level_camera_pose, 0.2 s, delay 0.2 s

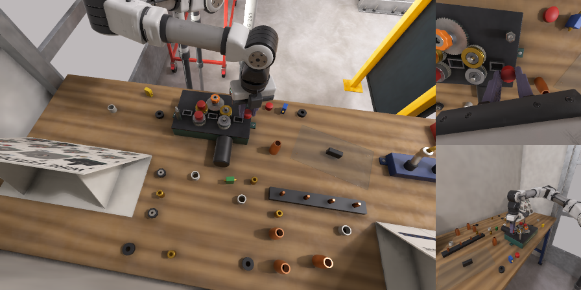R 90 512 365, 1 100 -1, 99 -1 16, 26. Base. Camera 609, 0 90 44, 100 0 0
R523628341501600499599499516026 B500500500

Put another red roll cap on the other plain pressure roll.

R506625338501600499598499519016
